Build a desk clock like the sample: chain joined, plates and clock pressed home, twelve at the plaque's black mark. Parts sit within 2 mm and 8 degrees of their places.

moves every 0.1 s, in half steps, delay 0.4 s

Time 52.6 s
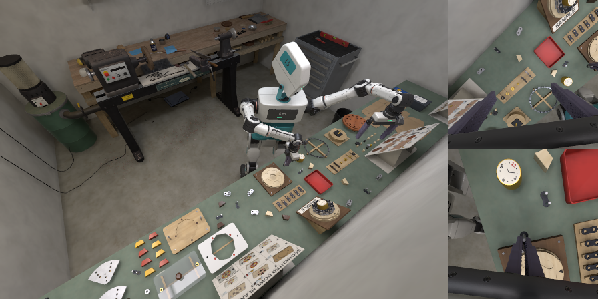C552 R608789439500600500519500402007e537703453 L708710430500600500400500504128e712673498

R441502484500494500500
R445506486500494502500
R458514488
R472518490500498500500
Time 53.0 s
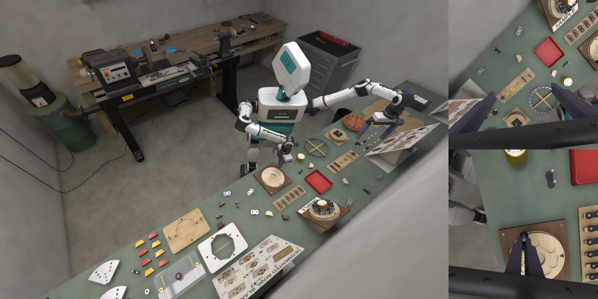C552 R594789435500600500524500403007e525702455 L708710430500600500400500504128e712673498

R485518494500498500500
R492514497
R496508499
hold
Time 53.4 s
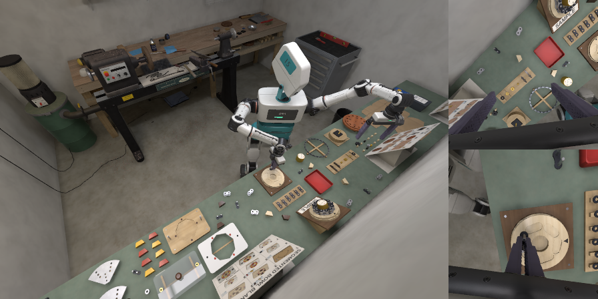C552 R582791431500600500528500404007e514705458 L708710430500600500400500504128e712673498

hold
hold
R502506500
R502512500
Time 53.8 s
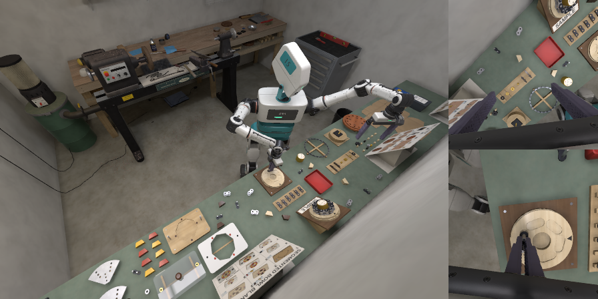C552 R581794431500600500529500404007e514706458 L708710430500600500400500504128e712673498

R500512500e506498497
R500508500
R500506500
R500506500
R500504498
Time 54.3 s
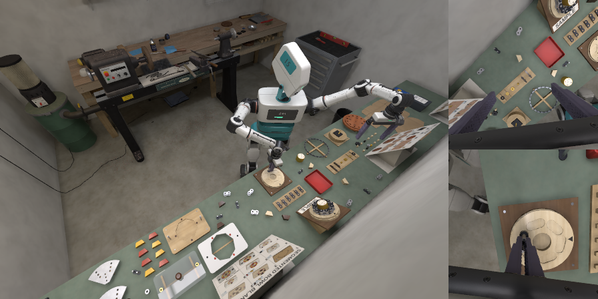C552 R581795431500600500529500404007e514706457 L708710430500600500400500504128e712673498

R500504500
hold
hold
R500502500500500500519
